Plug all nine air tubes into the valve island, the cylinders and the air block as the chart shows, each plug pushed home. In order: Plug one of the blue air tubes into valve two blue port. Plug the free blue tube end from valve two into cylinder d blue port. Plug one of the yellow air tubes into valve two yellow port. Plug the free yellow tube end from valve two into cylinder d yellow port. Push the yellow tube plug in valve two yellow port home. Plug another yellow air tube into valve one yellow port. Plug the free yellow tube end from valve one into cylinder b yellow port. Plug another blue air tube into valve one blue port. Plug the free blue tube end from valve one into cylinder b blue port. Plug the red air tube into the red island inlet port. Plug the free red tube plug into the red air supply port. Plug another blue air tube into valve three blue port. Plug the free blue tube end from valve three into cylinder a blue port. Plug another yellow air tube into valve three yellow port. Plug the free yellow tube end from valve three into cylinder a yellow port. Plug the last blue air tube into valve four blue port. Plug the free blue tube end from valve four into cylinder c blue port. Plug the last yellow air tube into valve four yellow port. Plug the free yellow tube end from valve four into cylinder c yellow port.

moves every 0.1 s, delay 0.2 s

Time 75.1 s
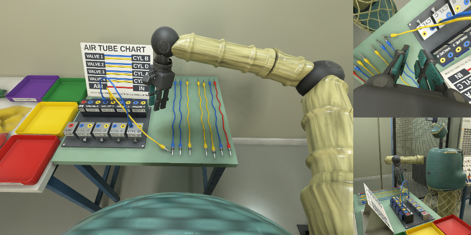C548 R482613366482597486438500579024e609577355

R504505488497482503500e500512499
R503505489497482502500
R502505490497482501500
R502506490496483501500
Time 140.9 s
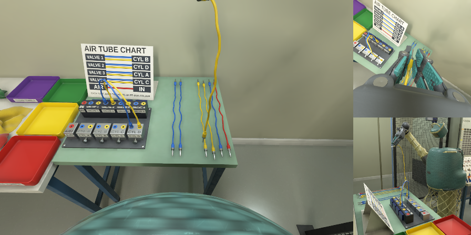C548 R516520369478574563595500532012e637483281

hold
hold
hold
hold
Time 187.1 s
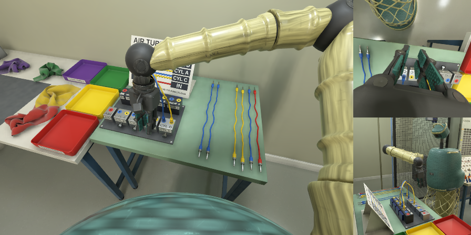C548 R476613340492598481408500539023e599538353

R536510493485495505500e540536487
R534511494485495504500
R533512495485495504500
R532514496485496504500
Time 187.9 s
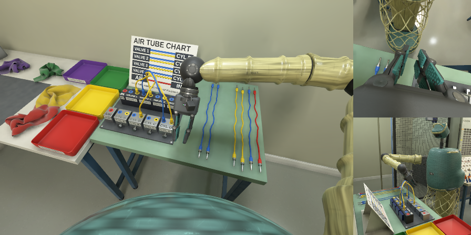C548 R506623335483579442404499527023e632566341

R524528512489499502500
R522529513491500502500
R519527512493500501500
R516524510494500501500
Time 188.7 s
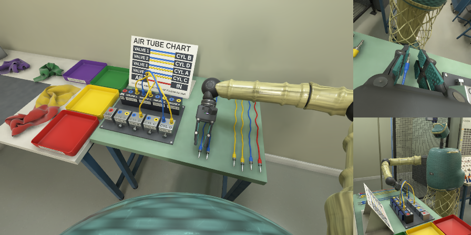C548 R526644342479558421403500526023e642584333

hold
hold
R500500500499500500500
R499501499
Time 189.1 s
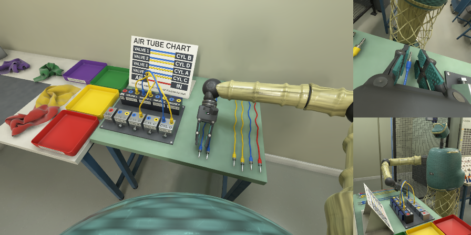C548 R527645343479558421403500526023e642584333

R499502499
R499503498
R499504498
R499505498
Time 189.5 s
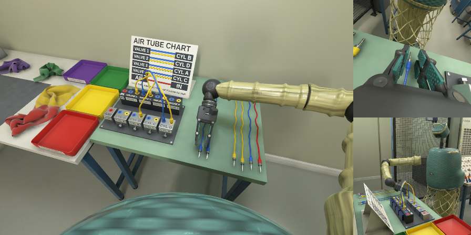C548 R527645343479557421403500526023e642585333

R500505498e500506499
R500505499
R501504499
R501504499
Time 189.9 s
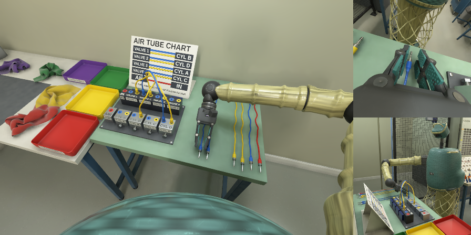C548 R527647342479557421403500526023e642587333

R500505499
R500505500
R500505501
R500504500
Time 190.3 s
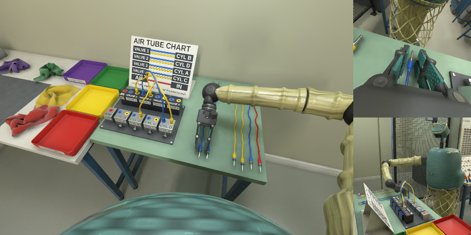C548 R527649342479557421403500526023e642588332

R500500500
hold
hold
hold
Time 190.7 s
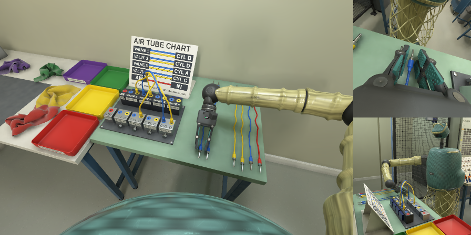C548 R527650342479557421403500526023e642588332

hold
hold
R499500500500500500476
hold
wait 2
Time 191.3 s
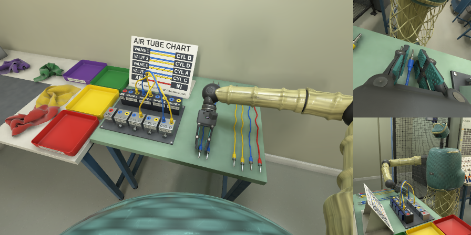C548 R527650342479557421403500526023e642588332

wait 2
R500497499
R499493499
R499488500
R498484500
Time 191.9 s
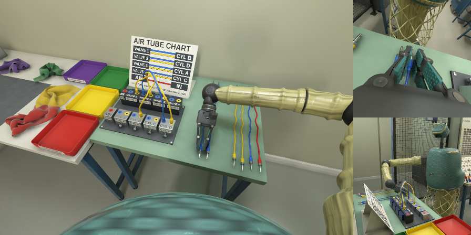C548 R527650342479557421403500526012e642588332

R497478501
R497473501
R497470501
R497468501501501500500
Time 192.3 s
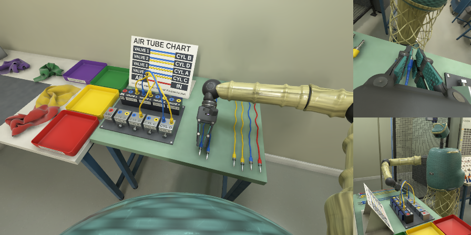C548 R526643342479557421403500526012e642585332

R496467500
R495465499501502500500
R494465499501503499500
R494466499501503499500
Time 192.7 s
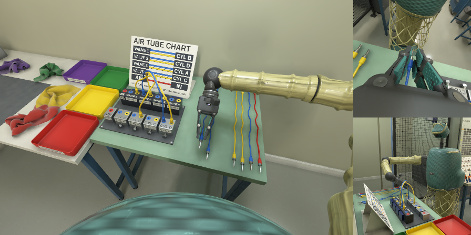C548 R525629342478558422404500527012e643578332

R494468499501503500500
R494467500501503500500
R494466501502504499500
R494466501502504499500
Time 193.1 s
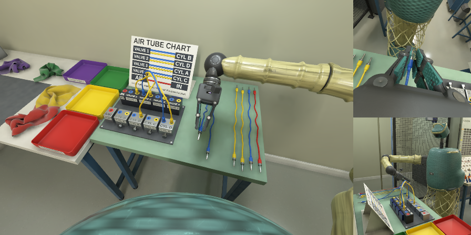C548 R523614342475560424405500531012e644570331

R494465500502504500500
R494466499502505500500e502486496
R494468498502505499500
R493468497502505499500
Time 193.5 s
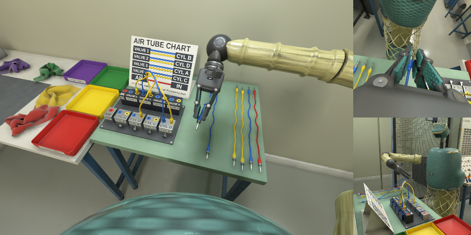C548 R520599342472563428407500536012e644562330

R492467496503506499500
R491465496503507498500
R492465497503507498500
R492466499503507499500
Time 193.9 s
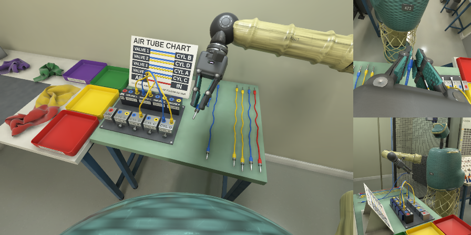C548 R517585341467566433410500544012e645554328

R492468498503507499500
R492468497503508498500
R491468496503508498500
R490468497503508498500
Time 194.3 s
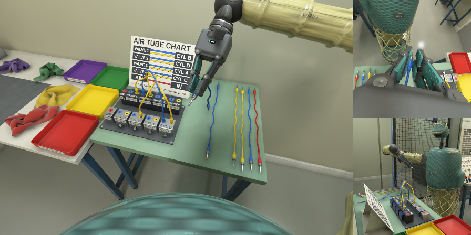C548 R514570340462570440416500554012e645545326

R489469497503509498500
R488469497503510497500
R488469496503510497500
R487468495503511498500
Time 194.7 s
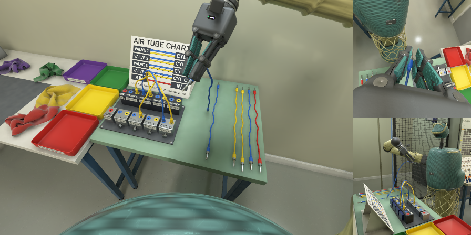C548 R510556338457574449423500564012e644535323

R486469494503512498500
R486469493502512497500
R486468494502512497500
R486469495503513497500
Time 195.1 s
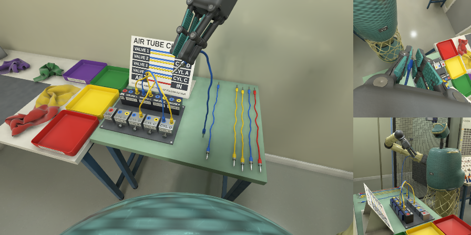C548 R504542337453578460435500576012e642524320

R484470496503513496500
R481470496502514496500
R477472497502515496500
R475476496502514496500
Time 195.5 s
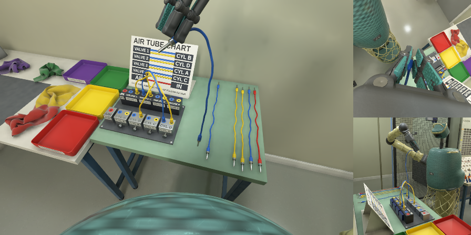C548 R498529334451582472451500587012e637511315

R471484496502514496500
R467492497502513496500
R464498499501511496500
R464500501501510497500
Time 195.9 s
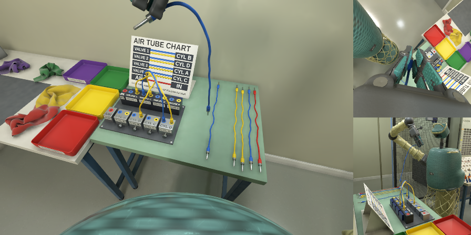C548 R487518333451586485471500596012e628497311

R466501502501509497500
R467501502501508498500
R466501502501507498500
R465501502501507499500
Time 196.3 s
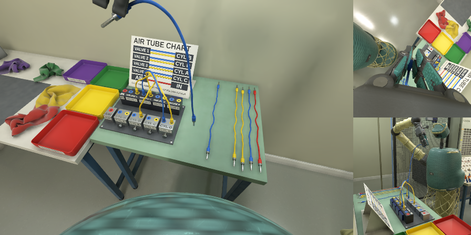C548 R472518333455589493486501599012e614485311

R465501501500506499500
R465501501500506499500
R465501502500506498500
R465502502501505498500
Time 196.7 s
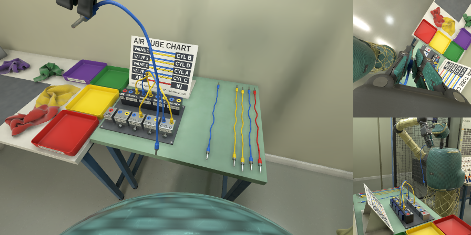C548 R457519334456590498496501600012e600478311

R465504501501505498500e463485496
R465505500500505498500
R465504500500505498500e464499509
R465505502500505497500e463504513
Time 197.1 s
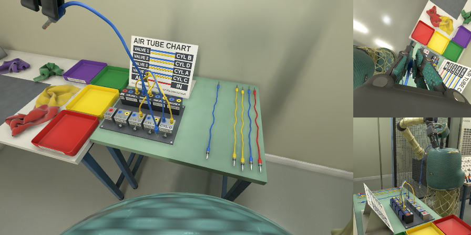C548 R442520335460591501504500600012e583471311

R466508503500504496500
R467511500500504495500
R473519497500503493500
R481527498499502492500
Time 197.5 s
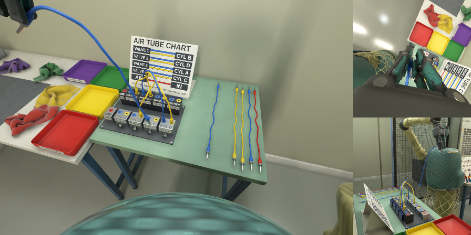C549 R426522335464593503511501599012e566471314

R488531501499501492500
R491532502499501492500
R492532500499501492500e473504502
R492532500499501492500
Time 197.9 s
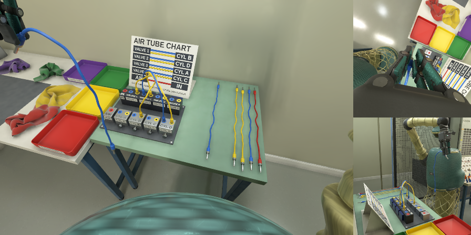C548 R417533335475597503515500599012e550471315

R493533500499500492500
R494534500499500493500
R493531500499501493500
R493527499499501493500e476506501
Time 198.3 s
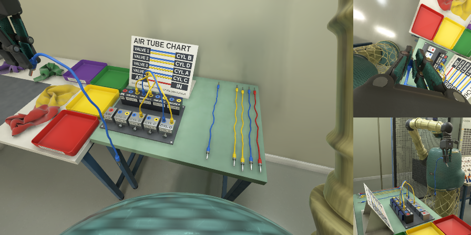C548 R414547335487599502516500599012e539474317

R493522498499500494500
R494518498499500496500
R497512500500500498500
R498506500500500498500
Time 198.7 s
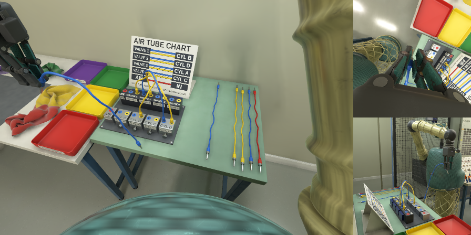C548 R411560335497600500517500599012e529477318

R499502499
hold
hold
hold
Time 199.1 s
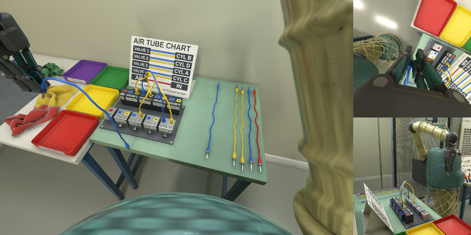C548 R410563335500600500517500599012e526479319

hold
hold
hold
hold
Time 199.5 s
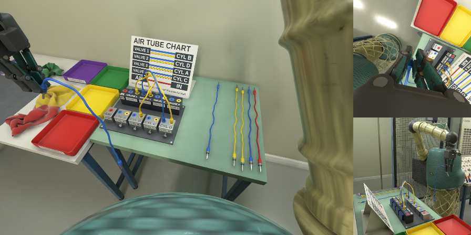C548 R410564335500600500517500599012e526479319

hold
hold
hold
hold
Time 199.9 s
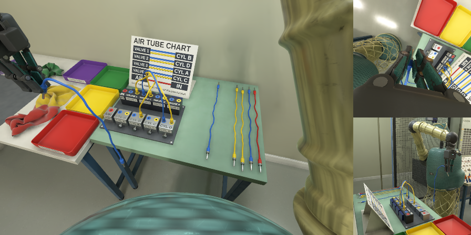C548 R410564335500600500517500599012e526479319

hold
hold
hold
hold
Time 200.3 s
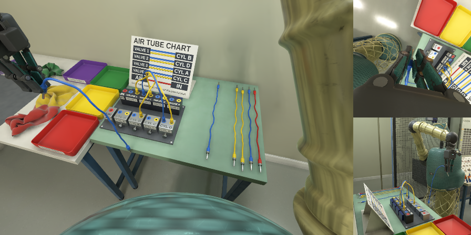C548 R410564335500600500517500599012e526479319

hold
hold
hold
hold
